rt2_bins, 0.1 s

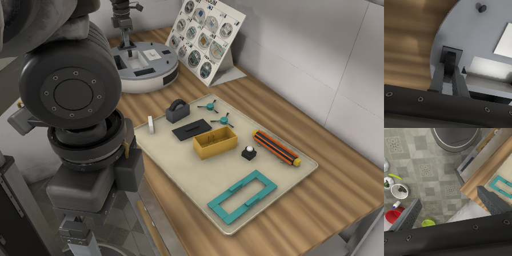R 348 -168 335, 0 0 -100, 0 100 0, 110. L 2 828 93, 0 1 -100, 57 -82 -1, 16. Base. Camera 478 -370 668, -12 76 -64, 99 16 0

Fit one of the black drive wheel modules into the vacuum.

0 128 128 128 128 128 128 0 128 128 127 128 128 128 254 128 128 128
